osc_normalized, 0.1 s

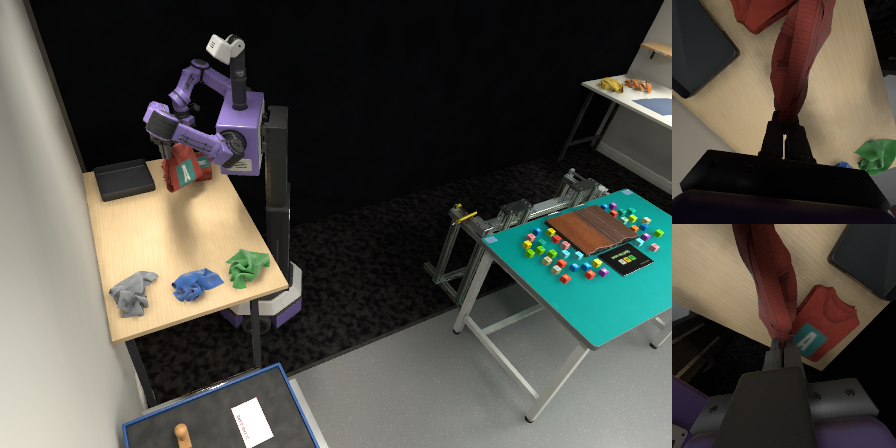R 323 -78 1085, 0 1 -100, 91 -41 0, 7. L 379 63 1086, 0 -1 -100, -95 32 0, 10. Base. Camera -214 1806 2219, -9 -75 -65, -100 4 8

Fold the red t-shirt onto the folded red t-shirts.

[0.000, 0.000, 0.000, 0.000, 0.000, 0.000, 0.90, 0.000, 0.000, 0.000, 0.000, 0.000, 0.000, 0.88, 0.000, 0.000, 0.000]
